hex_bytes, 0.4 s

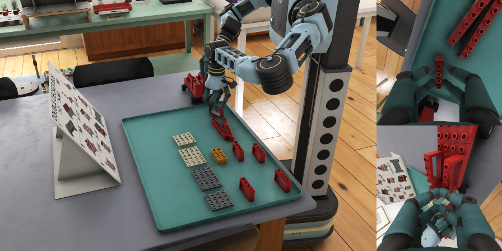R 54 636 1442, -49 70 -52, 71 67 23, 0, tips 19 -4 131, 19 6 130, -19 4 131, -19 -6 131. L 86 701 1282, 0 100 0, -72 0 -69, 9, tips 18 12 129, 19 -13 130, -19 -14 130, -19 11 130. Base. Camera 1510, -2 52 85, 100 3 0

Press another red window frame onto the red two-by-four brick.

800800800800800800FF58008008008008008008008008008008008008037F1639800800800FFF800800800800800800800800800800800800800800800
